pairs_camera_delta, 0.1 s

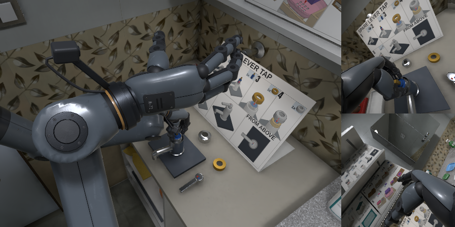R 38 -106 383, 33 -73 60, 94 22 -25, 96, tips 17 -13 122, 29 106 123, 6 107 125, -18 107 121. L 23 67 866, -3 71 70, -67 51 -55, 28, tips 16 -23 124, 25 -67 125, 6 -68 124, -14 -43 56. Camera 780, 0 -70 -72

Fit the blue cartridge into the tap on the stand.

R: position x=+0 y=+0 z=+0 rotation rx=+0.0 ry=-0.1 rz=-0.1 | L: position x=+0 y=-6 z=-6 grip=+19 thumb thumb_x=+0 thumb_y=+11 thumb_z=+0 index index_x=+1 index_y=-12 index_z=+0 middle middle_x=+0 middle_y=-12 middle_z=+0 ring ring_x=+0 ring_y=+2 ring_z=+5
